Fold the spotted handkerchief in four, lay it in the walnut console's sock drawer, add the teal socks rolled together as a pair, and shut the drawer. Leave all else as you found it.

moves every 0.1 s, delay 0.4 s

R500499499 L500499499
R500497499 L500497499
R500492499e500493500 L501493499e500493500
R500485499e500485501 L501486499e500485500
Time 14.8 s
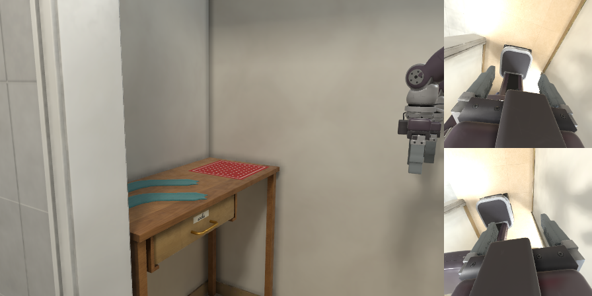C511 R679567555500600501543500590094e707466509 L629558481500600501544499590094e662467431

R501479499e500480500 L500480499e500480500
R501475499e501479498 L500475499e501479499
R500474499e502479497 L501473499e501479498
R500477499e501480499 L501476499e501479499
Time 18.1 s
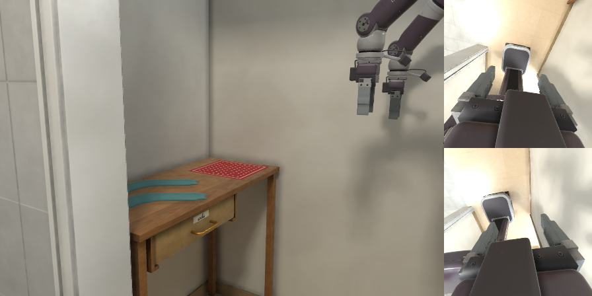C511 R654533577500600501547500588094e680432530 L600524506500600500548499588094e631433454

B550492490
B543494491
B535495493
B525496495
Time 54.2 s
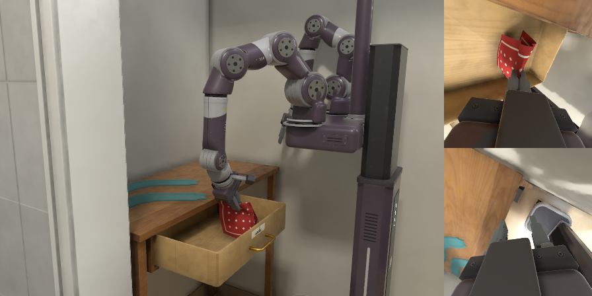C511 R573570649476595518597523508050e599448630 L514606536533579551542439567006e507492510

L485522475
L485520475
Re499500500 L487516478e497521489
Re498500500 L489512481499500501510e496516490
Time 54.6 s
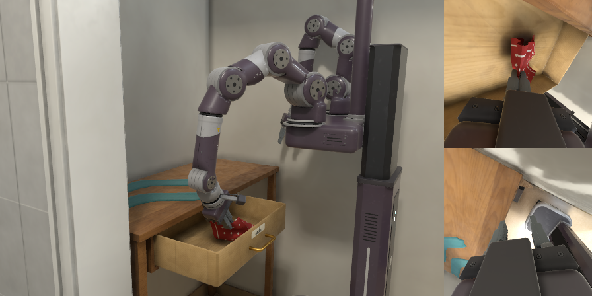C511 R573570649476595518597523508050e599448630 L506618523533579552542438567006e506509501

L492508486499500501505
L494503490499500500507
Re499500500 L496498493498500501500e497498496
L497492494497500502505
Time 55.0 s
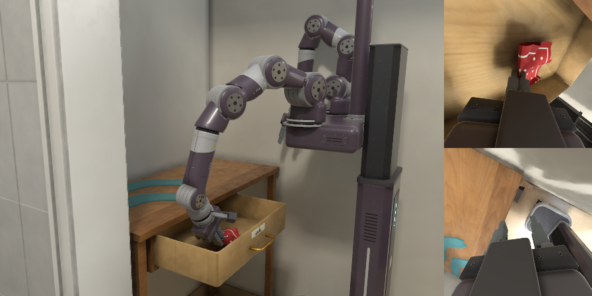C511 R573570649476595518597523508050e599448630 L501626514533579552542439567006e505517498

L495484491495500503500
L494478490494500504504
L495477495491500505500
L496479501489500507504
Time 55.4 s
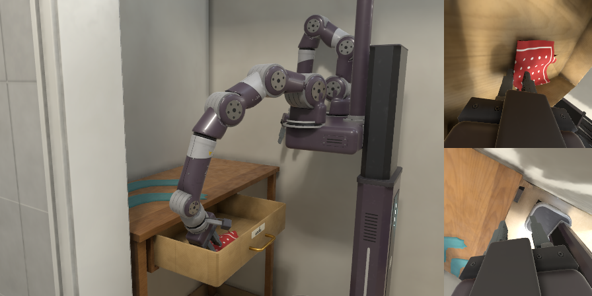C511 R573570649476595518597523508050e598448630 L497627509532580550543440568028e504518495

L499484510488500508500
L502489518486500509505
L503491521485501509500
L503491522485501509504
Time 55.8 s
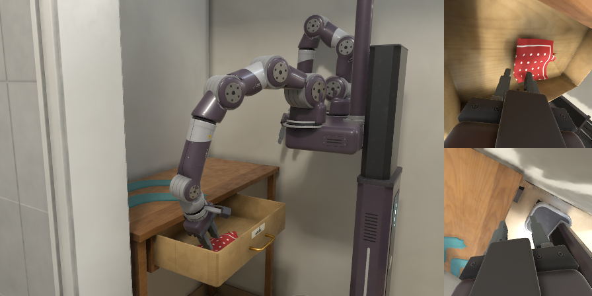C511 R573570649476595518597523508050e598448631 L495620505527586542546450573032e504507496

L503492521486500509500
L504492519487500509500
L503494514490500506500
L502496509494500504500
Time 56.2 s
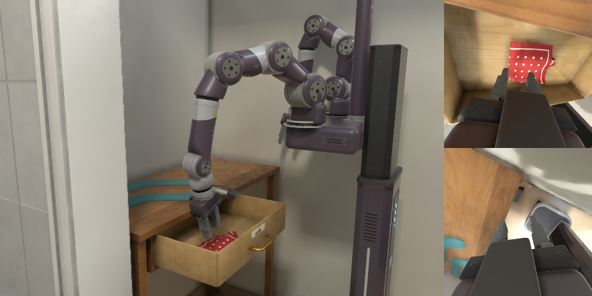C511 R573571649476595518597523508050e598448630 L495615512515596522552473581041e504492506

L501498505
hold
L501499500500500500500
hold
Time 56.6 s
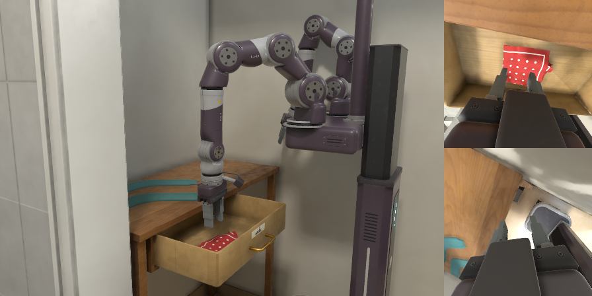C511 R573571649476595518597523508050e598448630 L496611520502600502554497584045e504485521

hold
hold
hold
hold
L501499501
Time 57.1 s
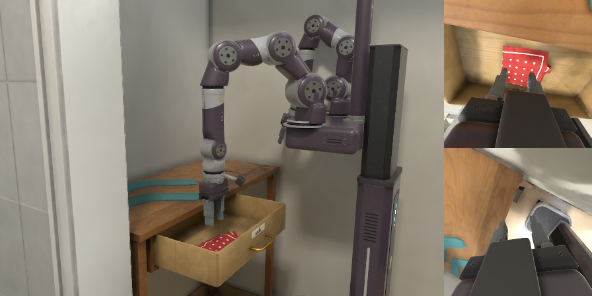C511 R573571649476595518597523508050e598448630 L496611521501600501553499584045e505484522

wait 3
L504503505
R501500500499499500500 L507508510
L511513517
L515518523
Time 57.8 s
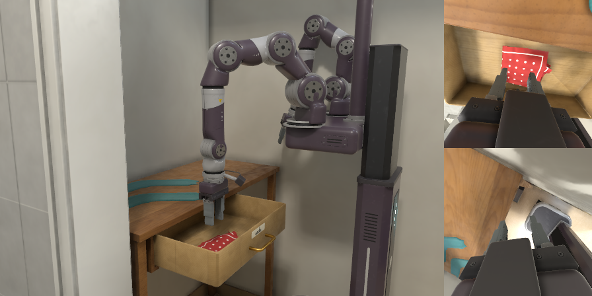C511 R573571649476595518597523508050e598448630 L497611521501600501554499584045e505484522

L516521525
L515522524
L511522517
L507521510
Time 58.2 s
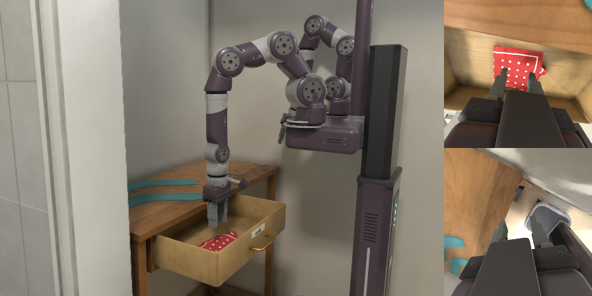C511 R573571649476596517597523508050e599448631 L500616527501600500553499585045e507488526

L503518505
L501515501
L500508500
L500500500
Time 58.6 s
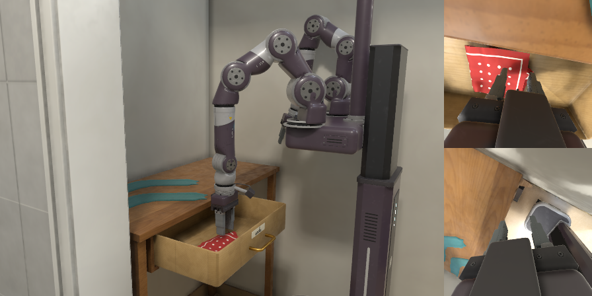C511 R573571649476596517597523508050e599448631 L506626535501600500553499584045e513499534

L501488500
L502476499
L502463499
R500499500 L502455499
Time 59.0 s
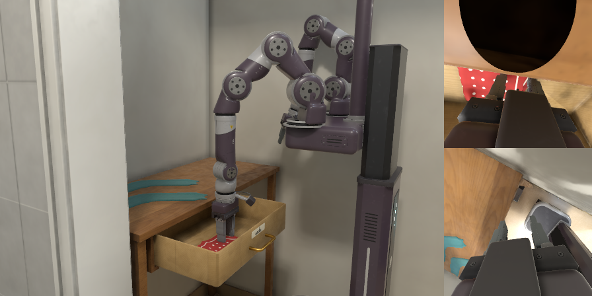C511 R573571649476596517597523508050e599448631 L506632536501600501553499584045e514505535

R495500503499500499500e490499506 L501452500e499474499
R488501506497500496500 L499452503
R478502510494500492500 L492455509
R471503513492500490500 L486461516
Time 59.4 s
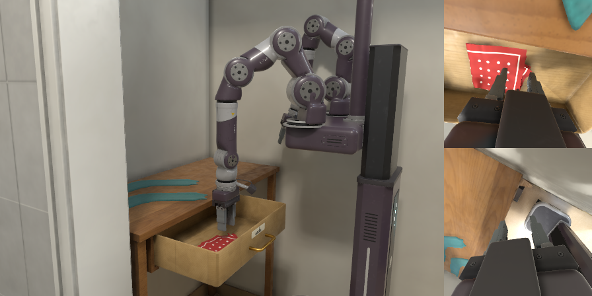C511 R573571649476596517597523508050e598448631 L506617536500600501554499584045e516490535

R473502512493500491500 L483469519
R477501508495500493500 L484477519
R480501505496500494500 L484481518
R483501500496500496500 L487482519501500500503
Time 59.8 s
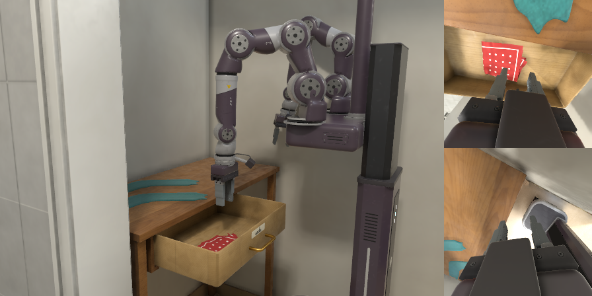C511 R566571652485598511599514507050e592449634 L504599538500600501553499585045e515475537

R485501495497500497500 L490485522
R486500491498500498500 L492487524
R486500488499500499500 L493487526
R484500480 L494487535
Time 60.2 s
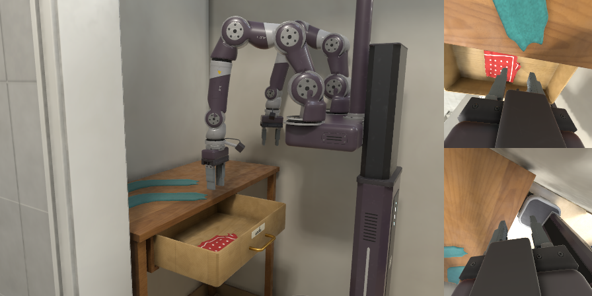C511 R555573656497600502600503506050e581453639 L496588548501600501553499585048e515464544

R482501471500500500500 L494486545
R481501468 L494485550
R480501467 L495486551500500499503
R481501467 L496486550
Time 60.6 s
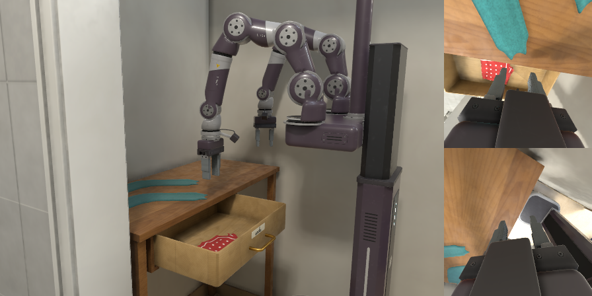C511 R549573651500600500600500506050e578454638 L493584559501600501553499585048e516461549

R482500470499500500500 L496487547501500500500
R486500477 L497490536
R491500484 L498493523
R496499492 L500496512
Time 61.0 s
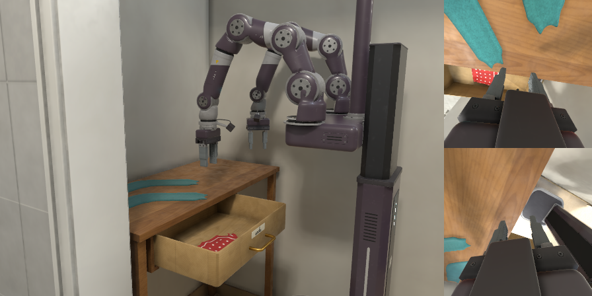C511 R540574637501600501600499506050e572455629 L490577580501600500553499584051e520460561

R500499497 L501498504
hold
hold
hold
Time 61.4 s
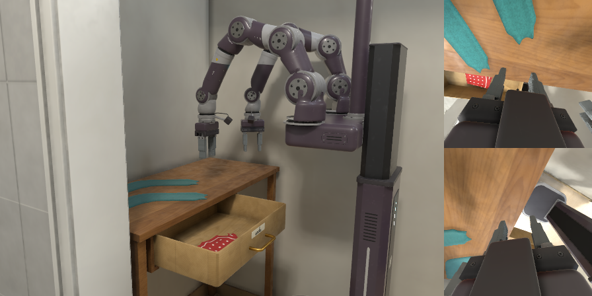C511 R534574628501600500600499506050e568457623 L489574594501600501553499584051e522460569

hold
R501500501
L501500499
hold
R501499500
hold
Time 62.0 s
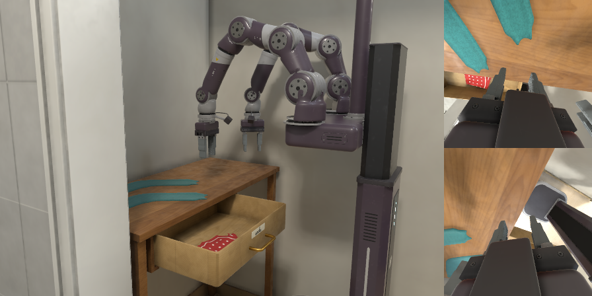C511 R534574628501600500600499506050e568457623 L489574595501600501554498584051e522460569

hold
B501502500
B503508500
B505518500
B508529500
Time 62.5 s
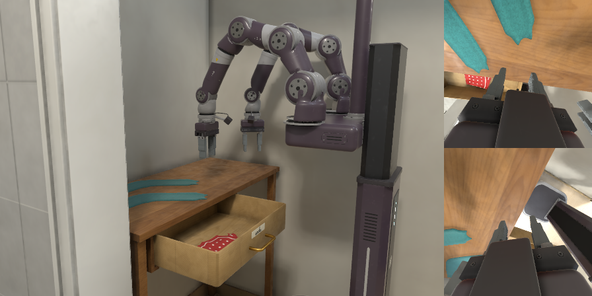C511 R534574628501600500600500506050e568457623 L489574595501600501554498584051e522460569

B511538500
B514546500
B516552500
B518557500
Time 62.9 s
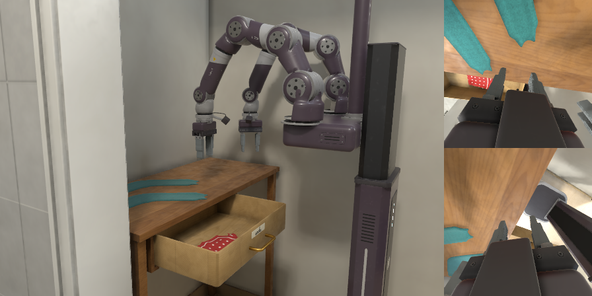C511 R530574625500600499600500506050e565457621 L485574592501600501554499584051e519460567

B518561500
B519562500
B519562500
B518561500
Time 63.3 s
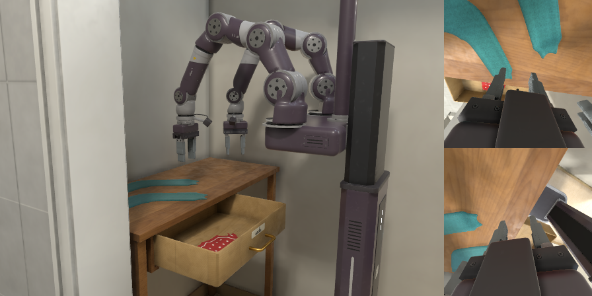C511 R513574610500600499600500506050e549457607 L468574576501600501553498584051e503460553

B517557500
B516552500
B514545500
B511537499
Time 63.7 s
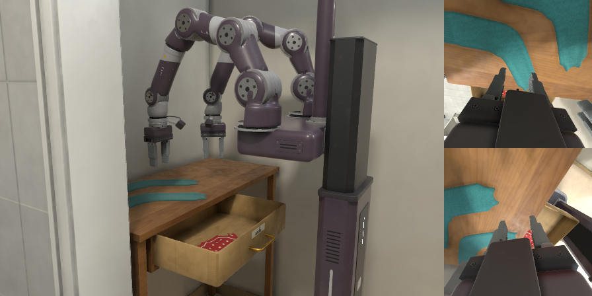C511 R491574591501600500600499506050e528457588 L446574557502600501554498584051e482460534

B508528500
B506519500
B503509500
hold
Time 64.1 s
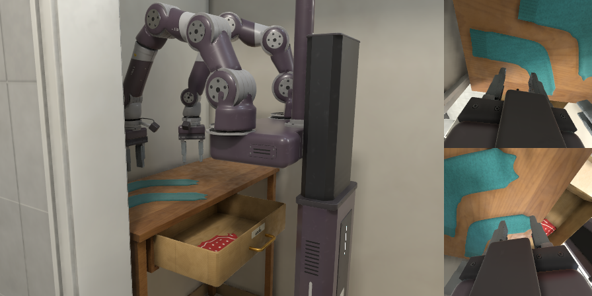C511 R473574576501600500600499506050e510457573 L429574542502600501554498584051e463460518

hold
hold
hold
hold
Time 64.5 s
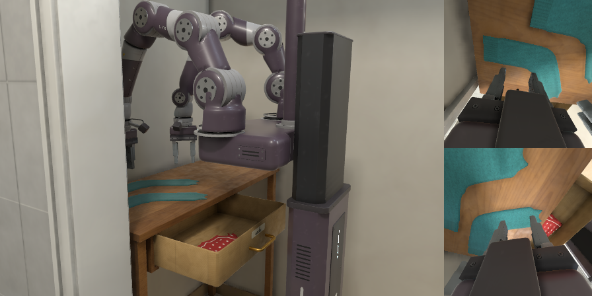C511 R468574571501600500600499506050e503457566 L423574538502600501554498584051e456460512

hold
hold
R501503506 L498503505
R499508513 L492508511500500500496
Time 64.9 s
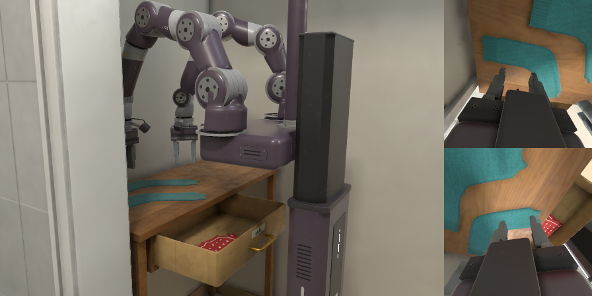C511 R469574571501600500600499506050e503457566 L424574538501600501554498584051e456460512

R497514522 L485515519
R496520530 L480521526
R496523535501499500500 L477525530500499501500
R496524537 L475525532500499501496
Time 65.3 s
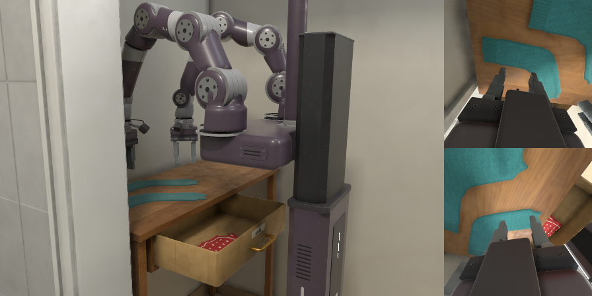C511 R468575573501600500600500506050e502458567 L423575539502600501554498584051e456461513

R496523536 L476525532
R496523534 L477525530501499501500
R495522528 L481524524
R495521521 L485522518
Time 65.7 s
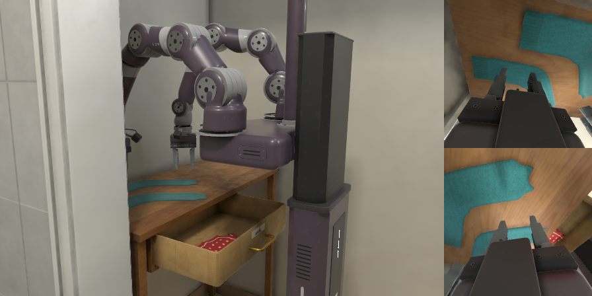C511 R466586589501600500600499507050e496468578 L412586553502600500553499585043e448478522

R496519512 L490520511
R497516505 L494517505
R497512502 L497511502
R498508501 L498507500
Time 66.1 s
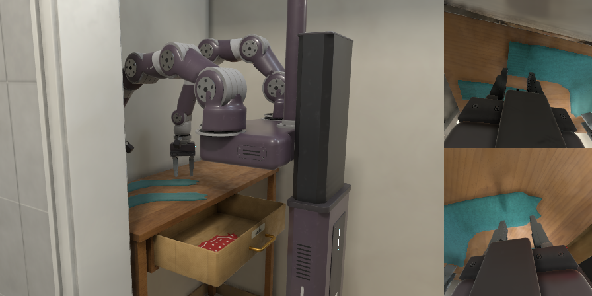C511 R464595601501600500600499507050e494476586 L404596563502600500552499585043e444493527

L499503500501500501497
hold
L500504500500500500500
hold
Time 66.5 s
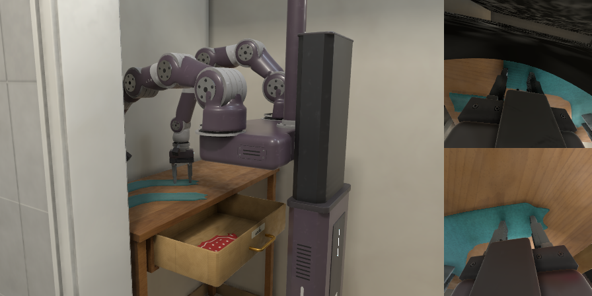C511 R462601603501600500600499507049e492483589 L401603566502600500552499585043e443503529

hold
hold
R498502499500500499490 L502503501500500500491
R496502499500500499490 L503503503500500500490
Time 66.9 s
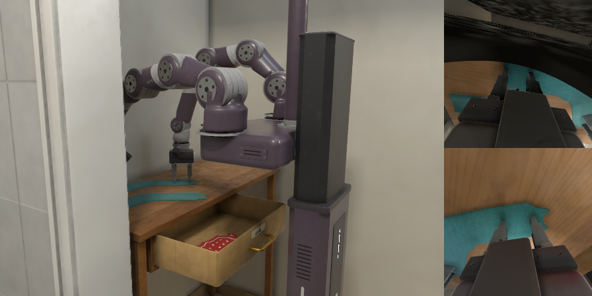C511 R462602603500600500600500507049e491484589 L401603566501600500552499585040e443504529

R496502499500500500490 L503503504501500499490
R495502499500500500490 L504503504501500499490
R495502499500499499490 L504503504500500500490
R495502499500499499490 L504503504500500500490
R496502499500500500490 L505503504
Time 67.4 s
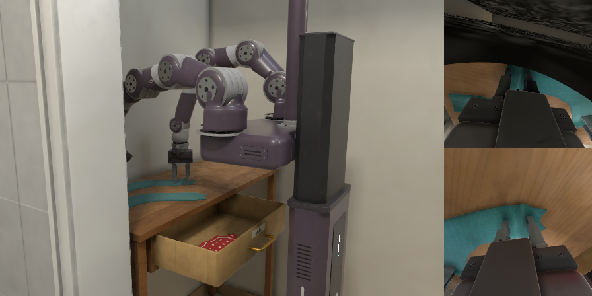C511 R461602603501600500600499507039e491484589 L401603566500600500552500585030e443504530

R495502499500500500491 L505503504501500499495
R495502499500500500495 L505503503501500499495
R495502499500500500495 L504503503
R497502499 L504503503
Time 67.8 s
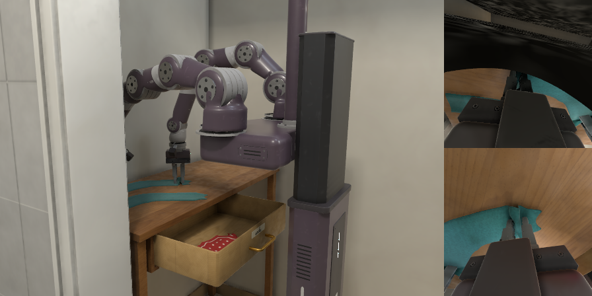C511 R458602603501600501600499507019e490485588 L402603568500600500552500585011e444505530

R498501499 L503502502
R499499499 L503500501
R499496499500500500490 L503497501
R499490499 L503491501
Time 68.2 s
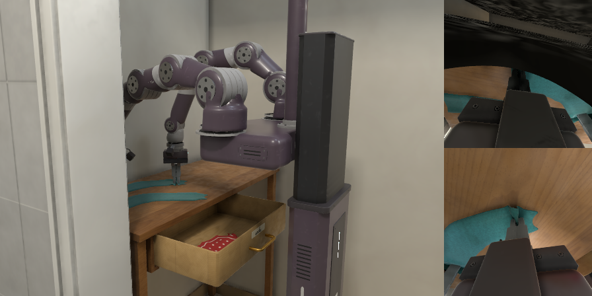C511 R456602603501600501600499507004e489486588 L403603570501600501552499585004e444505531

R499486499 L502486500
R500490499 L502489499
R501496499
hold
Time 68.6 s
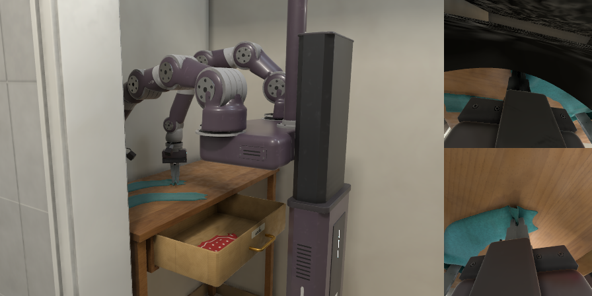C511 R455601603501600501600499507004e489486587 L404602571501600501552499585004e445504532

hold
hold
hold
hold
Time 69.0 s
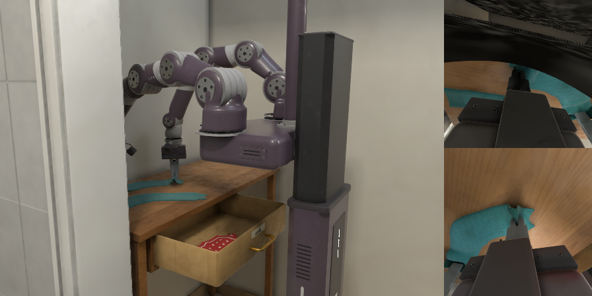C511 R455597603501600501600499507004e490483587 L404599571501600501552498585004e445501531

hold
hold
R500499499
hold
hold
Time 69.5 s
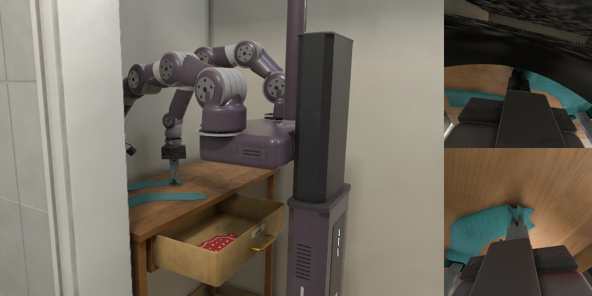C511 R454597603501600501600499507004e490483587 L404599571501600501552498585004e445501531

hold
R501493496 L501492497
R501484493 L500484493
R500472488 L499473487
R500464484 L499464483
R500461480 L498460479
R500463476 L498463474
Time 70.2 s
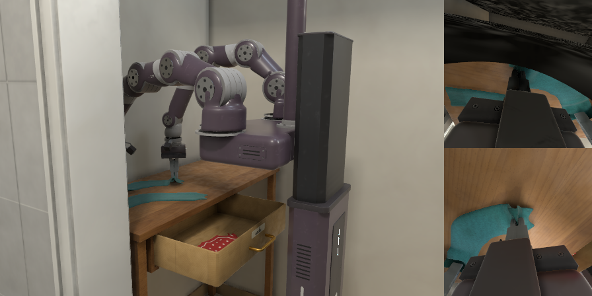C511 R454595602501600501600499507004e490482586 L404597570501600501552498585004e445499531

R500473470 L497472468499501500500
R500485464 L498484462
R503498463 L500498461499502499500
R507508464500501500500 L504509463
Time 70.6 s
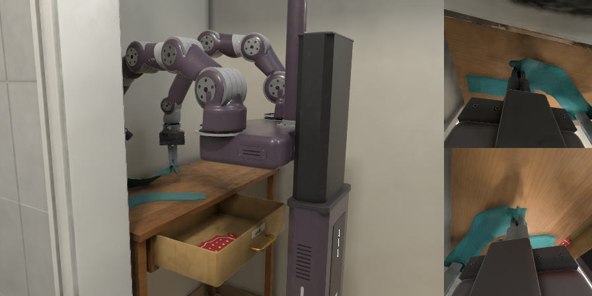C511 R454578593500600501600500507004e495467579 L403580561501600502552498585004e446481524

R511517469 L510518468
R515524473 L515523473
R517527475 L516525476
R517527476 L516526476
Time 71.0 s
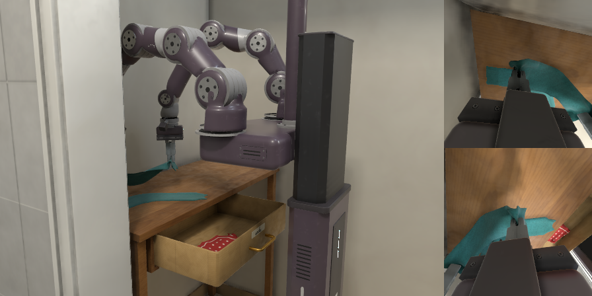C511 R455576579501600501600499507004e496463572 L402577547501600501554498584004e445474517

R516525477 L516525477
R515523479499500500509 L515523479
R513520482 L512520483
R510517486500500501515 L510516486500500500510
